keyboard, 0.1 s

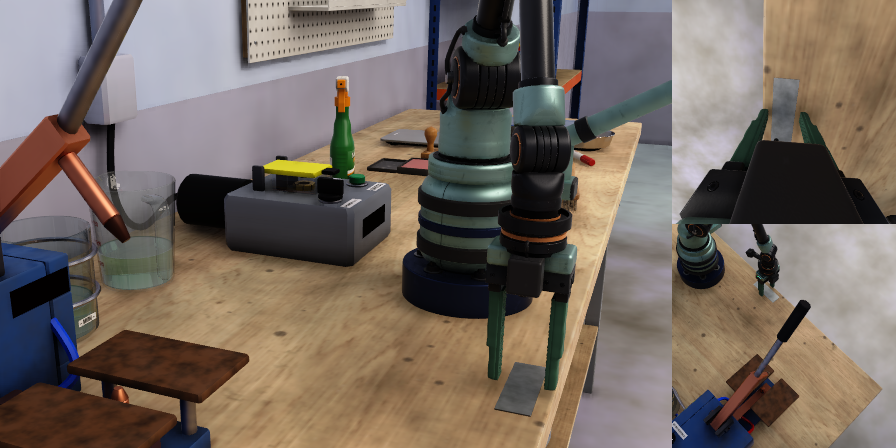R 193 380 736, 0 100 0, -92 0 40, 46. Camera 401, 0 29 96, 100 0 0

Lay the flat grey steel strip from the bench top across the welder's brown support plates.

> f2
